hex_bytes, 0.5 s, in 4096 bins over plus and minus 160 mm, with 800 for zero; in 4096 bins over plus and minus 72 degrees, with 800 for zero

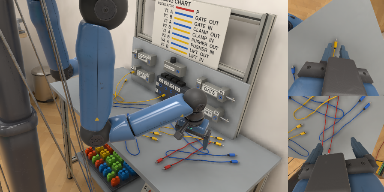R 226 573 734, 17 94 30, 86 0 -50, 94. L -302 646 1321, -34 94 1, 4 0 100, 29. Base. Camera 702, 4 48 88, 100 -8 0

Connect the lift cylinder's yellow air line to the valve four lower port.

8008008008008008000007597FB9B57F78017EDB0E800800800
